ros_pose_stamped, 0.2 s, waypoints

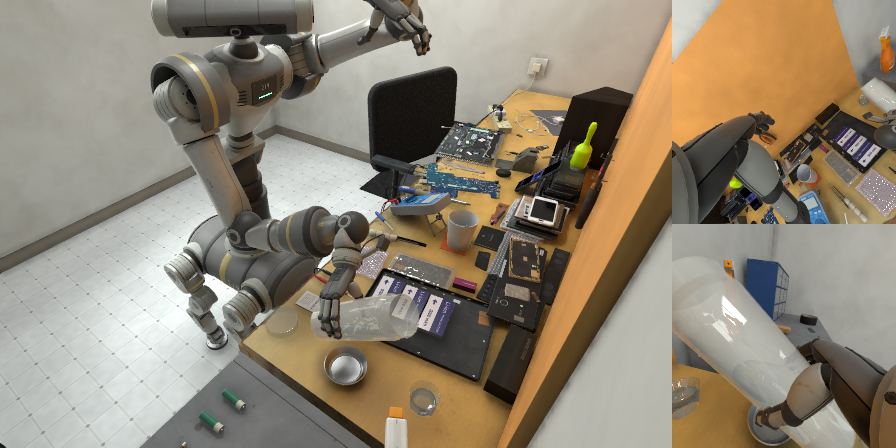R 679 -292 119, 56 -27 -78, -13 -96 24, 65, tips 16 1 104, 16 81 105, 3 77 106, -11 78 102, -24 79 90. L 538 40 536, 0 0 -100, -100 0 0, 81, tips 12 31 89, 18 -110 90, 3 -111 91, -11 -111 88, -26 -105 69. Camera 957 -699 744, -48 63 -61, 80 60 -2
right_pose: {position: {x: 0.6786, y: -0.2918, z: 0.1186}, orientation: {x: 0.944, y: -0.025, z: 0.299, w: 0.136}}
right_gripper: {position: 0.0655}
right_thumb: {thumb_x: 0.0161, thumb_y: 0.0010, thumb_z: 0.1044}
right_index: {index_x: 0.0160, index_y: 0.0813, index_z: 0.1053}
right_middle: {middle_x: 0.0027, middle_y: 0.0768, middle_z: 0.1057}
right_ring: {ring_x: -0.0110, ring_y: 0.0783, ring_z: 0.1025}
right_little: {little_x: -0.0238, little_y: 0.0795, little_z: 0.0901}
left_pose: {position: {x: 0.5375, y: 0.0398, z: 0.5356}, orientation: {x: 0.707, y: -0.707, z: -0.001, w: 0.001}}
left_gripper: {position: 0.0806}
left_thumb: {thumb_x: 0.0120, thumb_y: 0.0314, thumb_z: 0.0893}
left_index: {index_x: 0.0177, index_y: -0.1098, index_z: 0.0898}
left_middle: {middle_x: 0.0032, middle_y: -0.1106, middle_z: 0.0908}
left_ring: {ring_x: -0.0107, ring_y: -0.1109, ring_z: 0.0878}
left_little: {little_x: -0.0261, little_y: -0.1054, little_z: 0.0695}

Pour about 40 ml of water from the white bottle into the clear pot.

right_pose: {position: {x: 0.6697, y: -0.2876, z: 0.1262}, orientation: {x: 0.929, y: -0.013, z: 0.358, w: 0.090}}
right_gripper: {position: 0.0509}
right_thumb: {thumb_x: 0.0165, thumb_y: 0.0503, thumb_z: 0.0918}
right_index: {index_x: 0.0168, index_y: 0.0572, index_z: 0.1065}
right_middle: {middle_x: 0.0036, middle_y: 0.0587, middle_z: 0.1026}
right_ring: {ring_x: -0.0105, ring_y: 0.0734, ring_z: 0.1026}
right_little: {little_x: -0.0228, little_y: 0.0771, little_z: 0.0912}
left_pose: {position: {x: 0.5370, y: 0.0400, z: 0.5358}, orientation: {x: 0.707, y: -0.707, z: -0.001, w: 0.000}}
left_thumb: {thumb_x: 0.0121, thumb_y: 0.0311, thumb_z: 0.0894}
left_index: {index_x: 0.0177, index_y: -0.1098, index_z: 0.0900}
left_middle: {middle_x: 0.0033, middle_y: -0.1106, middle_z: 0.0907}
left_ring: {ring_x: -0.0106, ring_y: -0.1110, ring_z: 0.0877}
left_little: {little_x: -0.0259, little_y: -0.1052, little_z: 0.0700}
